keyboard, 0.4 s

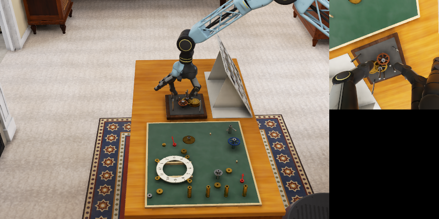R 78 1095 1556, -5 100 -1, -93 -4 36, 55, tips 0 -40 175, 30 125 157, 0 38 178, -30 125 157. Camera 1205, -1 61 79, 100 1 0

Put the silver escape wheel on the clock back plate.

> a1 r23 s2
